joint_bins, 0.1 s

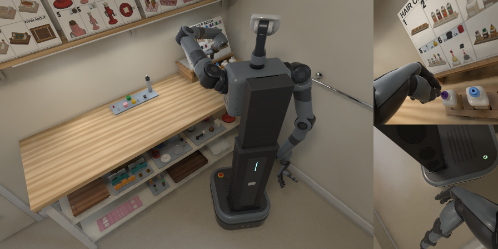R joints -22 20 -51 46 29 -41 -19, -118 -299 467, -80 -39 -46, 22 52 -82, 96, tips 17 -13 122, 29 106 123, 6 107 125, -18 107 121. L joints 108 48 -108 84 -99 81 -68, 613 139 1045, 0 0 -100, -58 -81 0, 0, tips 17 -43 123, 24 -53 124, 6 -49 124, -14 -43 57. Torso joints 705. Base. Camera -859 382 1896, 71 -2 -70, -10 -99 -8

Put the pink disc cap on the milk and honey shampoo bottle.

128 128 128 128 128 128 128 255 128 128 128 128 128 128 128 128 128 128 128 128 128 139 125 136 126 127 129 57 128 139 129 129 120 128 128 120 128 128 128 130 128 128 128 128
